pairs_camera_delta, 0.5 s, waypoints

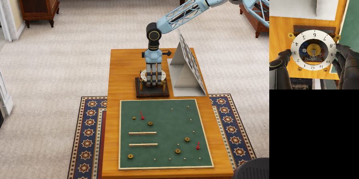R 107 -90 1921, 2 79 61, 4 61 -79, 146, tips 0 -87 176, 30 77 178, 0 82 179, -30 75 178. Camera 1205, -1 -79 -61

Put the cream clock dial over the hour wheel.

position x=+0 y=+2 z=+2 grip=-15 thumb thumb_x=+0 thumb_y=+8 thumb_z=+2 index index_x=+0 index_y=-4 index_z=+1 middle middle_x=+0 middle_y=-3 middle_z=+1 ring ring_x=+0 ring_y=-6 ring_z=+1
